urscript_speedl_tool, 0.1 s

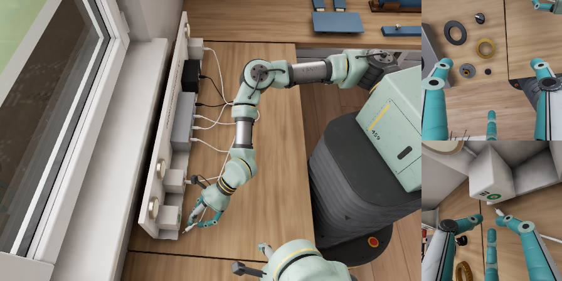R -85 917 248, -60 66 -45, 52 75 40, 24, tips 0 -27 147, 15 8 146, -15 8 147. L 115 699 45, 0 100 0, -29 0 96, 142, tips 0 82 147, 71 -41 147, -71 -41 147. Base. Camera 1690, -4 86 51, 100 4 0

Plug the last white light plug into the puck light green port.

speedl(in_tool([0.024, 0.029, 0.079, 0.00, 0.00, 0.00]), a=5) # right
rq_move(211) # right
set_thumb([0.000, 0.000, 0.000]) # right
set_index([0.000, 0.000, 0.000]) # right
set_middle([0.000, 0.000, 0.000]) # right
speedl(in_tool([0.000, 0.000, 0.000, 0.00, 0.00, 0.00]), a=5) # left
rq_move(0) # left
set_thumb([0.000, 0.000, 0.000]) # left
set_index([0.000, 0.000, 0.000]) # left
set_middle([0.000, 0.000, 0.000]) # left
set_base([0.000, 0.000, 0.00])
